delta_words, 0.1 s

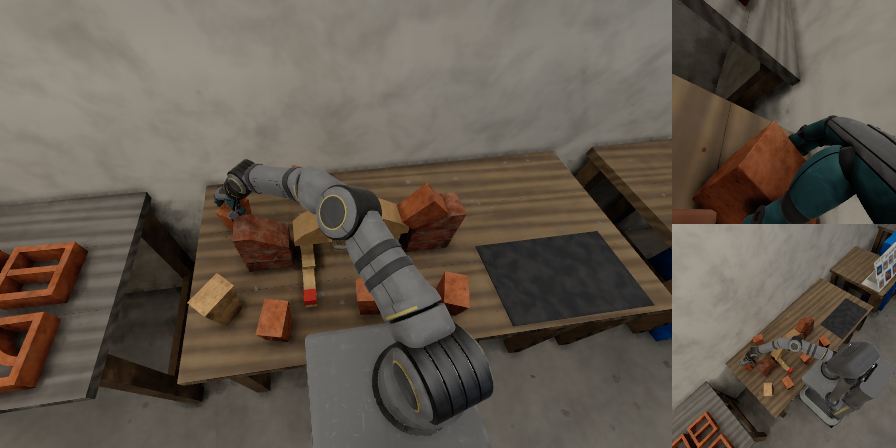R -301 688 535, 5 99 10, -90 0 43, 66, tips 13 0 105, 18 78 106, 3 79 105. Base. Head -8 55. Camera 772, 0 82 57, 100 0 0

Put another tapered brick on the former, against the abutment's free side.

R right 0 close 16t500507499i500489500m500488500 B500500500
